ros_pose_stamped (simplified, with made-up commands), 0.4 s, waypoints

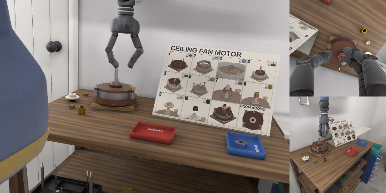R 816 -50 189, 0 0 -100, -37 93 0, 33, tips 0 -29 176, 15 27 178, -15 27 179. Base. Camera -189 -428 350, 93 26 -26, 29 -96 7
pose: {position: {x: 0.8162, y: -0.0500, z: 0.1888}, orientation: {x: -0.187, y: 0.982, z: 0.002, w: 0.000}}
gripper: {position: 0.0333}
thumb: {thumb_x: 0.0000, thumb_y: -0.0286, thumb_z: 0.1762}
index: {index_x: 0.0152, index_y: 0.0273, index_z: 0.1785}
middle: {middle_x: -0.0152, middle_y: 0.0272, middle_z: 0.1785}
base: {forward: 0.0000, left: 0.0000, turn_left: 0.000}

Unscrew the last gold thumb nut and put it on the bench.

pose: {position: {x: 0.8324, y: -0.0852, z: 0.1565}, orientation: {x: 0.229, y: 0.973, z: -0.001, w: -0.002}}
gripper: {position: 0.0332}
thumb: {thumb_x: 0.0000, thumb_y: -0.0287, thumb_z: 0.1761}
index: {index_x: 0.0152, index_y: 0.0272, index_z: 0.1785}
middle: {middle_x: -0.0152, middle_y: 0.0272, middle_z: 0.1777}
